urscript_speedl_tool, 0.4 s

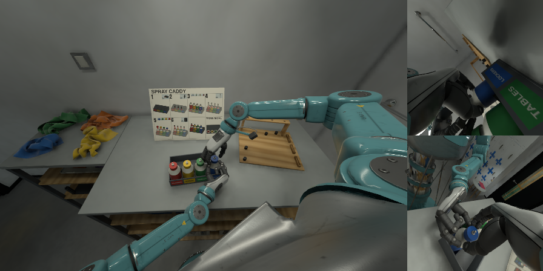R 47 481 349, 0 100 1, -87 1 -49, 43, tips 15 18 124, 24 76 125, 6 76 125. L 50 517 346, -15 7 99, -99 1 -15, 18, tips 8 -24 123, 14 -70 125, 6 -45 63. Base. Head -32 45. Camera 616, 0 70 71, 100 0 0

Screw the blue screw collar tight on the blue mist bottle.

speedl(in_tool([0.000, -0.001, -0.001, 0.00, 0.00, 0.08]), a=5) # right
rq_move(168) # right
set_thumb([-0.001, 0.014, 0.001]) # right
set_index([0.000, -0.017, 0.000]) # right
set_middle([0.000, -0.014, 0.000]) # right
speedl(in_tool([0.000, 0.000, 0.000, 0.00, 0.00, 0.00]), a=5) # left
rq_move(249) # left
set_thumb([0.002, -0.018, -0.008]) # left
set_index([0.004, 0.017, -0.008]) # left
set_middle([0.000, 0.000, 0.000]) # left
set_base([0.000, 0.000, 0.000])
set_head([0.00, 0.00])
